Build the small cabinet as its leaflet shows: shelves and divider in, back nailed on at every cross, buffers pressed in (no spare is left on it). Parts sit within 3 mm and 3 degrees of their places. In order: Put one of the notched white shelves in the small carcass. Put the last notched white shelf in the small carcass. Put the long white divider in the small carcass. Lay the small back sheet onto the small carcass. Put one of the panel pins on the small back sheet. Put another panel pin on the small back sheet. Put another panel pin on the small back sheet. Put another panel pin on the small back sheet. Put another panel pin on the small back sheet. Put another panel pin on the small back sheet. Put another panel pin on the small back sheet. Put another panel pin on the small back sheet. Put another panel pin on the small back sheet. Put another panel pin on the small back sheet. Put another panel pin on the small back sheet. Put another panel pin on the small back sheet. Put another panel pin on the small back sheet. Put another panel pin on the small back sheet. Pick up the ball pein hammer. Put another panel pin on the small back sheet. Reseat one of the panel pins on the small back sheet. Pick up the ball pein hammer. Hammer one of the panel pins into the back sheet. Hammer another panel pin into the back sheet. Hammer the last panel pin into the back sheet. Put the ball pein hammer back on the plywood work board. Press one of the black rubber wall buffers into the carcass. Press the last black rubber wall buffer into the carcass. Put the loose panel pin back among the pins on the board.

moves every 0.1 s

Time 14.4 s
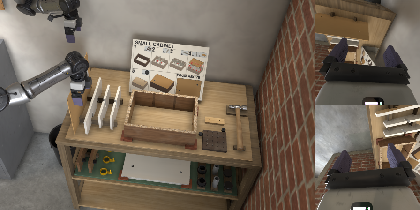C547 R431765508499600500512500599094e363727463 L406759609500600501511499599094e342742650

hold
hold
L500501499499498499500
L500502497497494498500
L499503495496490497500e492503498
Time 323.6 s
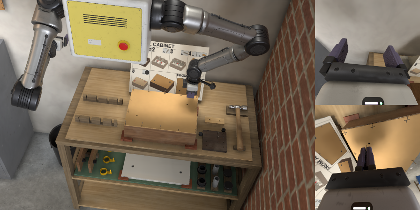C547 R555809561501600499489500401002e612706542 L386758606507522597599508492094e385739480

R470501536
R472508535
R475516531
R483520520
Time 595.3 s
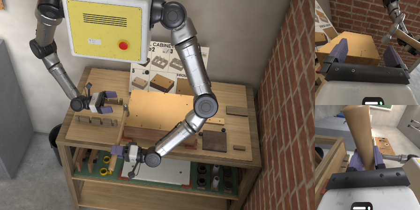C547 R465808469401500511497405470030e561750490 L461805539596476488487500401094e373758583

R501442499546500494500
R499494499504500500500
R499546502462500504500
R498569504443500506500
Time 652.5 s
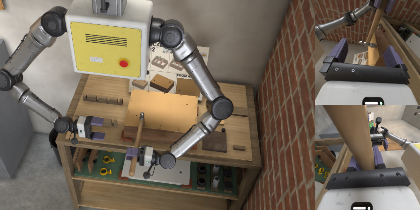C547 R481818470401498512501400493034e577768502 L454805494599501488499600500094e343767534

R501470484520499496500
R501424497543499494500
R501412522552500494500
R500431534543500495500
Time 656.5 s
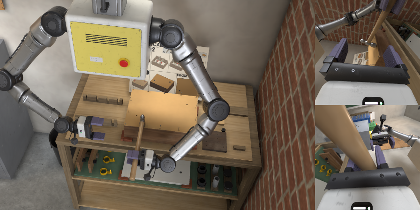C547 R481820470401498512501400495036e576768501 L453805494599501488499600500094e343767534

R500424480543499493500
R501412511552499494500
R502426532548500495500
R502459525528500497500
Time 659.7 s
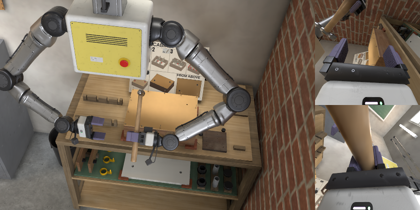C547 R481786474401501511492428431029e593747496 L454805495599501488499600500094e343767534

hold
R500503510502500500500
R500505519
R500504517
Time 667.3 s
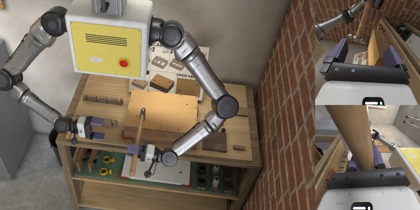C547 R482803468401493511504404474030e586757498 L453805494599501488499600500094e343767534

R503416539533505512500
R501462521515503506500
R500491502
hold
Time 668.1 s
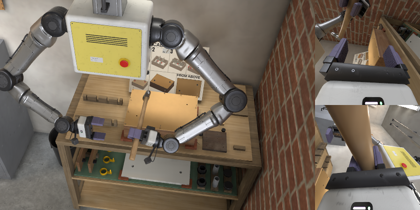C547 R482791476402485512509408463029e589756502 L454805494599501488499600500094e343767534

R489623480451497480500
R496547481484499491500
R506448482525500505500
R512386502546501515500
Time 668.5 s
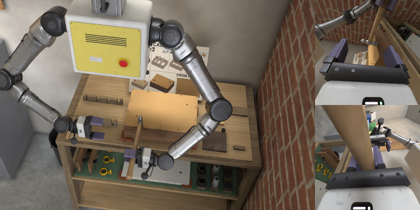C547 R480810468401498512500401486031e581762498 L453805495599501488499600500094e343767534

R511377533551505517500
R505415540537505513500
R501461522517503507500
R500491503
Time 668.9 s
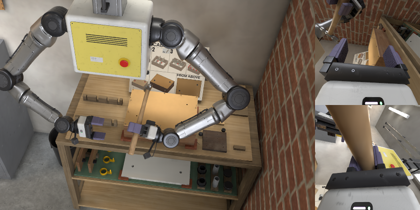C547 R483776478403476510513421441029e594750501 L454805495599501488499600500094e343767534

hold
R500499500502500499500
R500500501
R499501500501500499500 L500500500500500500495
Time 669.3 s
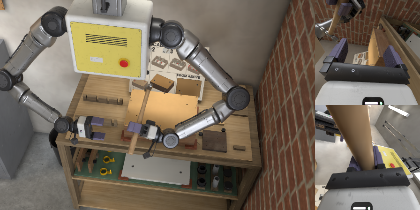C547 R483775478404476511514420441029e594750501 L454805494599501488499600500094e343767534

R496506499497500498500
R492511499493499496500 L500500500500500500489
R488516498490498495500
R486519498488498494500 L500500500500500500484
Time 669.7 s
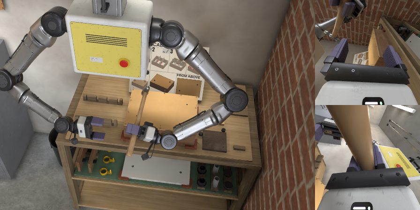C547 R480780478403480512512414451029e592752500 L454805494599501488499600500088e343767534

R486521497486498494500
R486521497486498494500 L503499499500500500493
R486521497487498494500 L510496498
R486520497487498494500 L519491496500500500495
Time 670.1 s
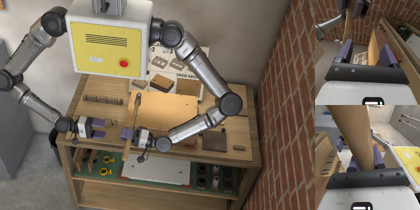C547 R475787477401489512507405470029e587757499 L454804494599501488499600500072e344768533

R487520497487498494500 L527488495
R488518497488498494500 L533488494500500500494
R490515498492499495500 L536489495
R494509499496499497500 L537492495500500500495
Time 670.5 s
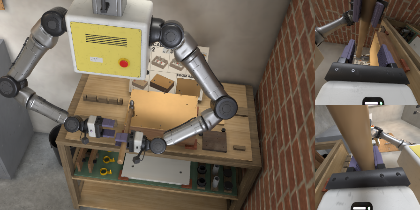C547 R469796476401499510500400493029e582761498 L468799492599501488499600500061e351772527

R497504500499500498500 L537495495
R499501500501500499500 L535498496500500500494
L527499497
L517501498
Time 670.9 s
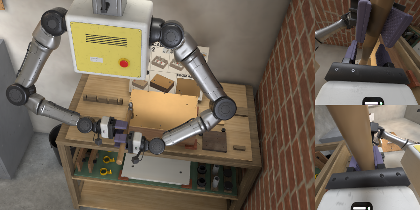C547 R468797476401500510499400496029e582762498 L482798490599501488499600500050e361776521

R500499500 L507501500
L502500500
hold
hold
hold
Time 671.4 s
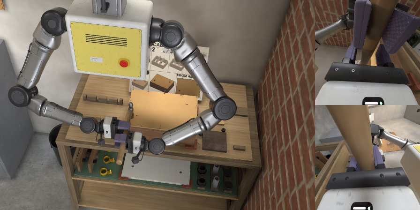C547 R468797476401500510499400496029e582762498 L484798490599501488499600500050e362777520

L500500500500500500460
L500500500500500500460
L500500500500500500460
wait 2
L500500500500500500460
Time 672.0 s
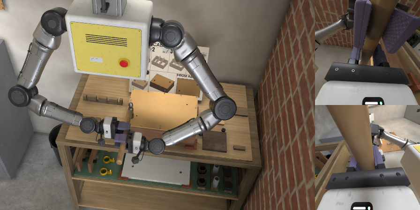C547 R468797476401500510499400496029e582762498 L484798490599501488499600500029e362777520

L500500500500500500466
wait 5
R500500500501500500517
hold
hold
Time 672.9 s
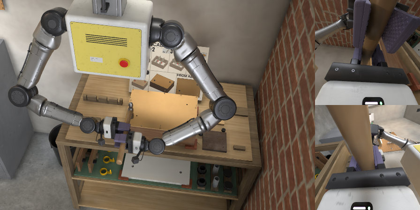C547 R468797476401500510500400496029e582762498 L483798490599501488499600499026e362777520

hold
hold
hold
R500501500499500500500
R500501500498500500500
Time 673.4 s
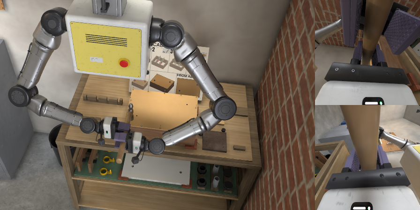C547 R468797476401500510500400495046e582762498 L483798490599501488499600499026e362777520

R499500496498500500500
R497499484497500500500
R494498473497501500500e489502488
R493497469497501501500
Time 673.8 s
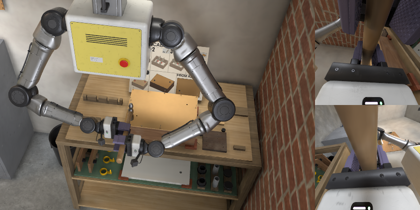C547 R467797470401500511500400499046e579762495 L484798490599501488499600499026e362777520

R494497474497500501500
R497499485
hold
hold
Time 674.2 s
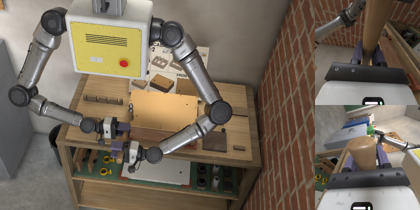C547 R465797463401500511501400502046e576762492 L484798490599501488499600499026e362777520

R500500501500500500460
R500500500500500500460
R500500500500500500460
R500500500500500500460
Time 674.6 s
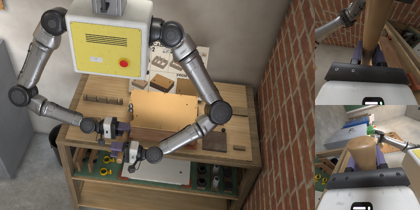C547 R465796463401500511501400502032e576762492 L483798490599501488499600499026e362777520

hold
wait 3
L500499500500500500536
hold
hold
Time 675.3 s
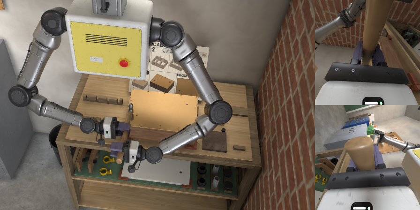C547 R465796463401500511501400502031e576762492 L483798490599501488499600500026e362777520

hold
R500499500
hold
hold
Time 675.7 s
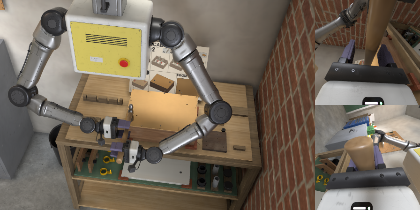C547 R465797463401499511501400505031e576763492 L483798490599501488499600500060e362777520

R500499500503500499500
hold
R500499500504500499500
R500500500505500499500
R500500500506500499500
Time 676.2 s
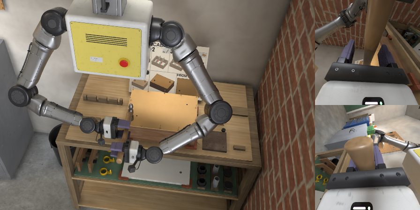C547 R465797463401500511501400503031e576763492 L483798490599501488499600500062e362777520

R500500500507500499500
R500499500507500499500
R500499500506500499500
hold
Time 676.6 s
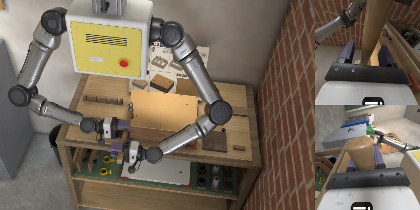C547 R465797463401500511500400498031e576762492 L483798490599501488499600500062e362777520

hold
R510499498 L500500500500500500504
R522499497504500499500 L500500500500500500508
R533499496506500499500
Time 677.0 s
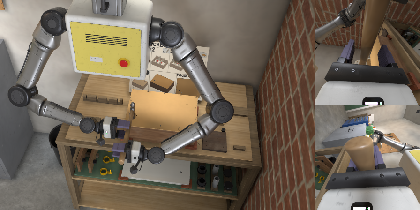C547 R469797462401500511500400497031e579760492 L483798490599501488499600500066e362777520

R536500497508500499500 L501500500500500500508
R531502497513500499500
R524505498517500498500 L500500499500500500504
R519506498520499498500
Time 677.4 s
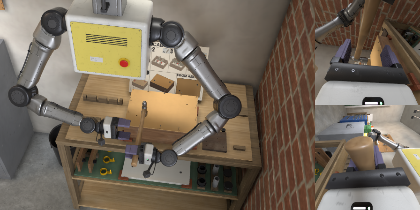C547 R482797461401500512498401483031e585755494 L484798490599501488499600500078e362777520

R519507498520499497500 L500500500500500500504
R520507498520500497500
R520506498519500498500 L500500500500500500504
R519506498519499498500
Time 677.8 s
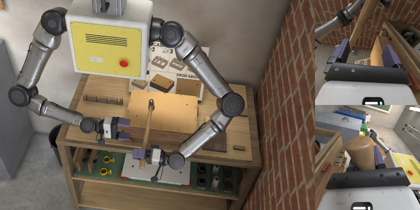C547 R490800460401500512495409459031e588752494 L484798490599501488499600500086e362777520

R519507499519499497500 L500500500500500500504
R520506499519500497500
R520506499519500497500 L501500500500500500504
R516505498515500498500
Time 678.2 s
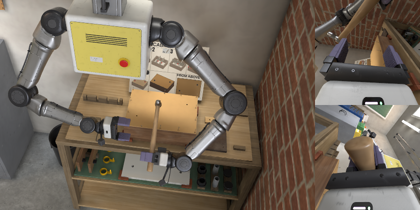C547 R497802460401500511493421440031e590750494 L483798490599501488499600500093e362777520

R511504499511500498500
L499500500
hold
hold
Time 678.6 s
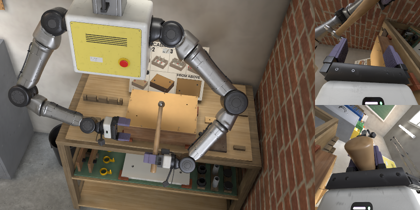C547 R500804459401501511492428431031e591749494 L483798490599501488499600500094e362777520

hold
R501512498481500502500
R500525497459500504500
R499535497445499506500
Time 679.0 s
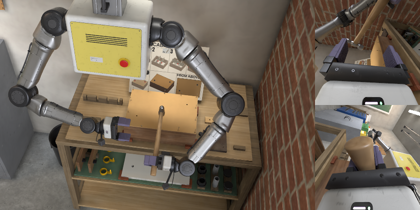C547 R501809459401500512495410457031e588753495 L484798490599501488499600500094e362777520

R499531497452499505500
R501507496492499500500
R502479497530500496500
R501450503550500494500
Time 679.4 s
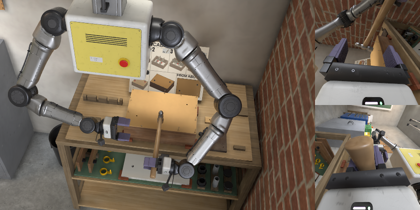C547 R501812458401500511497404472031e586756496 L483798490599501488499600500094e362777520

R500435509552500494500
R500451509534500496500
R500479505514500499500
R499497502
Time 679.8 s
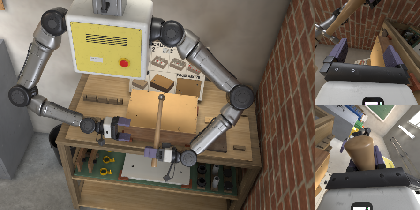C547 R501794460401501511492428431031e595743495 L484798490599501488499600500094e362777520

hold
R500503499499500500500
R501524497481500502500
R500549495460500504500e477538506
